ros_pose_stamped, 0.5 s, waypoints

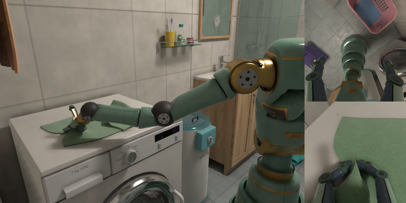R -18 -785 861, -39 -72 -57, -87 49 -1, 1, tips 0 -8 95, 0 4 94. L 358 -4 1022, 0 0 -100, 0 -100 0, 83, tips 0 50 96, 0 -49 97. Camera 711 -394 1204, -95 -8 -30, -7 100 -3
right_pose: {position: {x: -0.0179, y: -0.7854, z: 0.8607}, orientation: {x: 0.448, y: -0.766, z: 0.237, w: 0.395}}
right_gripper: {position: 0.0013}
right_thumb: {thumb_x: 0.0000, thumb_y: -0.0081, thumb_z: 0.0950}
right_index: {index_x: 0.0000, index_y: 0.0041, index_z: 0.0939}
left_pose: {position: {x: 0.3576, y: -0.0037, z: 1.0217}, orientation: {x: -1.000, y: 0.000, z: 0.001, w: 0.001}}
left_gripper: {position: 0.0832}
left_thumb: {thumb_x: 0.0000, thumb_y: 0.0497, thumb_z: 0.0964}
left_index: {index_x: 0.0000, index_y: -0.0493, index_z: 0.0967}

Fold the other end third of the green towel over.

right_pose: {position: {x: -0.0195, y: -0.7841, z: 0.8747}, orientation: {x: 0.403, y: -0.790, z: 0.251, w: 0.387}}
right_gripper: {position: 0.0000}
right_thumb: {thumb_x: 0.0000, thumb_y: 0.0156, thumb_z: 0.0773}
right_index: {index_x: 0.0000, index_y: -0.0257, index_z: 0.0671}
left_pose: {position: {x: 0.3576, y: -0.0038, z: 1.0217}, orientation: {x: -1.000, y: 0.000, z: 0.001, w: 0.001}}
